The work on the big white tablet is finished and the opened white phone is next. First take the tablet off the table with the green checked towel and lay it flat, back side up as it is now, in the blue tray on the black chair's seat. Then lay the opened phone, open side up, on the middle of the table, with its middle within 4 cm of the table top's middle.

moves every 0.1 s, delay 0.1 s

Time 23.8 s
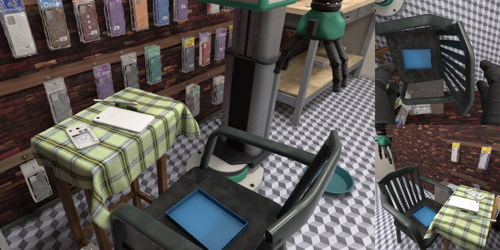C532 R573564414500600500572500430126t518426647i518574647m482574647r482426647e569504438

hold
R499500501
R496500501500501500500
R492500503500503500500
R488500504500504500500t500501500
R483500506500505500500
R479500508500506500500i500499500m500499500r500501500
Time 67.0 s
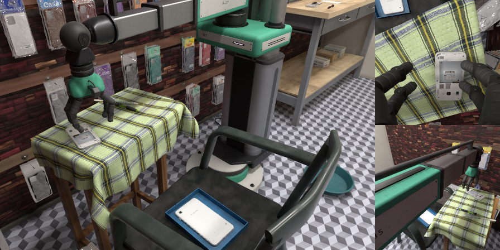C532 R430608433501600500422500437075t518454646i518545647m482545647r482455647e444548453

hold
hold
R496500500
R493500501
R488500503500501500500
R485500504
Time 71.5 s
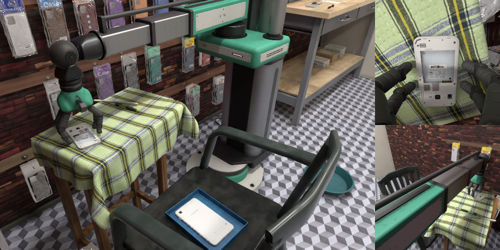C532 R419621435501600500421500439075t518454647i518546647m482545647r482455647e434561455

R500504500
R500503500
R500502500
R500500500
hold
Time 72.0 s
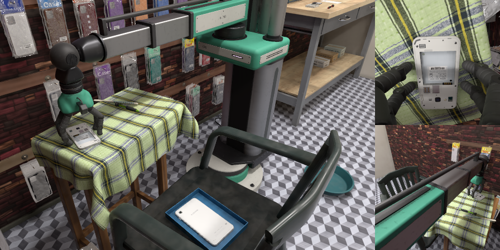C532 R419622435501600499421500439076t518454647i518546647m482546646r482455647e434562455

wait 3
Rt500504500i500496500m500496500r500504500
Rt500503500m500495500
Rt500507499i500490499m500490499r500510499
Rt500501500i500498500m500498500r500502500
Rt500505500i500493500m500493500r500507500
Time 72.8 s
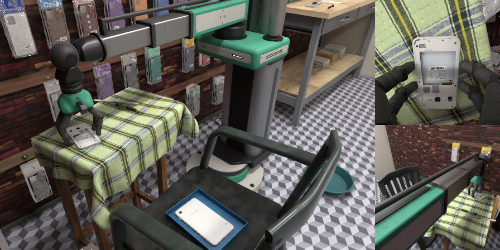C532 R419622435501600500421500439066t518458646i518541646m482541646r482459646e434562455

Rt500509499i500488499m500487499r500513499
Rt500511499i500485498m500485498r500515498
Rt500511499i500485498m500484498r500515498
Rt500511499i500485498r500515498
hold
Rr500515498
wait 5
R500499500
R500498500
R500497500
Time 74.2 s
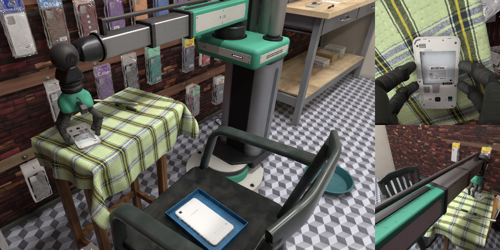C532 R419622435501600500421500439063t518460646i518540646m482540646r482461646e434561455

R500497500t500507499i500489499m500489499r500510499
R500497500i500492499m500492499r500508499
R500497499t500505499i500493499m500492499r500508499
R500495500t500503500i500494499m500494499r500507499
R500495500t500501500i500497500m500496500r500505500
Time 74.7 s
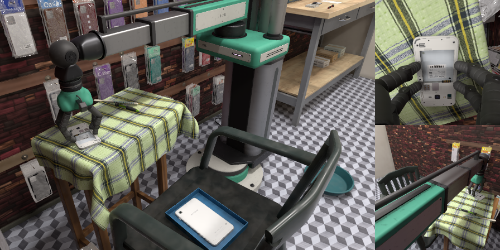C532 R419620435501600500421500439050t518467646i518534646m482534646r482465646e434559455

R500495500t500500501i500499500m500498500r500503500
R500496500t500499500i500500501m500499500r500502500
R500496500t500498500i500501500m500500501r500501500
R500497500t500498500i500501500m500501500r500500501
R500498500t500498500i500502500m500502500r500499500
